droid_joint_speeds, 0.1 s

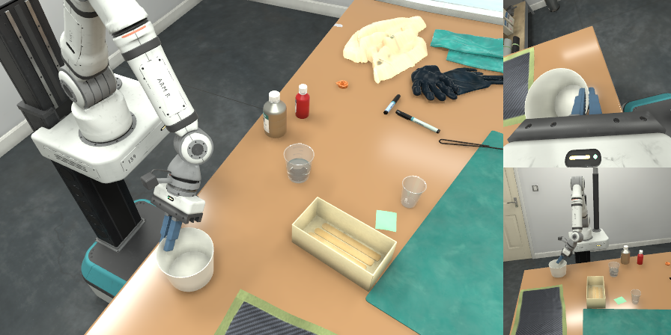R joints 14 28 125 -71 42 -31, 467 -247 76, -2 -65 -76, -98 16 -12, 6. Torso joints 530. Camera 909 -560 832, -37 57 -73, 87 49 -7

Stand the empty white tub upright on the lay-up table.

[0.01, 0.09, -0.02, -0.08, -0.02, 0.10, 1.00, 0.000]
